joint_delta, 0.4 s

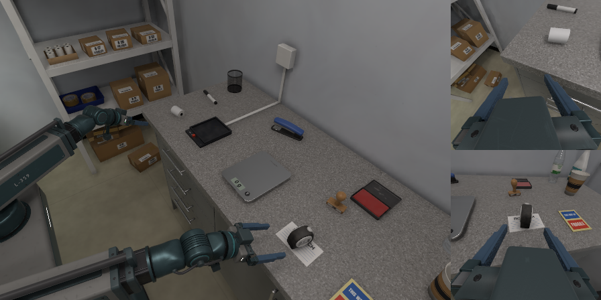R joints 14 7 11 -1 -27 1, 662 -323 79, 86 -22 -46, -25 -97 1, 80. L joints 30 2 11 0 -40 0, 567 468 36, 67 38 -64, 50 -87 0, 80. Torso joints 609. Camera 355 -531 758, 41 59 -69, 82 -57 0

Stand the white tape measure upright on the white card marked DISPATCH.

done
